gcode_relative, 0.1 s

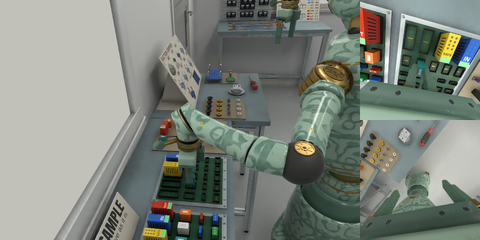R 393 -122 304, 0 0 -100, 0 -100 0, 110. L 310 585 47, 0 0 -100, 60 -80 0, 17. Base. Camera -103 999 621, 62 -58 -53, -71 -70 -6

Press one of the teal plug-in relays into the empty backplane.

T2 G91 G1 X0.1 Y-0.8 Z-2.5 A0.0 B0.0 C0.0 S0.0
